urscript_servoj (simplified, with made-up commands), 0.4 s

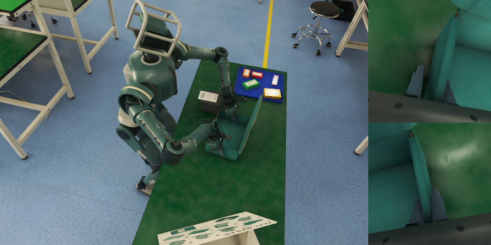R joints 87 37 -107 113 -127 70 -93, 479 -127 32, 44 -1 -90, -2 -100 0, 9. L joints 71 40 -89 109 49 -75 74, 492 139 22, 42 -2 -91, 0 -100 2, 21. Torso joints 332. Base. Camera 546 -976 1215, -21 62 -76, 93 35 3
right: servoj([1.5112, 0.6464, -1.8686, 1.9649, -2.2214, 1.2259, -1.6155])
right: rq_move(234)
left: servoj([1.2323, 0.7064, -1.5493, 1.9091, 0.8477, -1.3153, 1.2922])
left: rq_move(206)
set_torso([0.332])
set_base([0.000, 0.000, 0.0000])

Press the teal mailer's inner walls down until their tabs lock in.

right: servoj([1.5111, 0.6539, -1.8718, 1.9646, -2.2183, 1.2224, -1.6247])
right: rq_move(254)
left: servoj([1.2032, 0.7031, -1.5777, 1.8897, 0.7815, -1.2912, 1.3132])
left: rq_move(190)
set_torso([0.331])
set_base([0.000, 0.000, -0.0003])
